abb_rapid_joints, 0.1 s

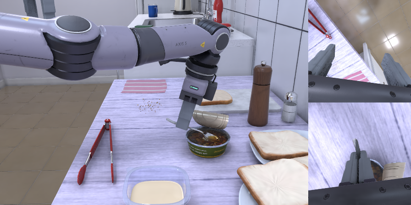R joints 73 38 -59 32 77 -100 49, 538 -438 68, -15 23 -96, 85 53 0, 7. L joints 101 -6 -70 73 95 -111 81, 399 -59 302, 0 0 -100, 0 100 0, 94. Torso joints 325. Camera 62 -844 363, 64 68 -36, 72 -69 -3
T_ROB_R: MoveAbsJ [72.8,37.9,-58.7,31.9,77.5,-99.6,49.5], vmax, fine, tool0;
T_ROB_R: g_MoveTo 6.7;
T_ROB_L: MoveAbsJ [100.9,-5.6,-70.4,72.5,95.2,-110.7,81.2], vmax, fine, tool0;
T_ROB_L: g_MoveTo 94.0;
Set_torso [324.7];

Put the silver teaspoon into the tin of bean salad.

T_ROB_R: g_MoveTo 4.3;
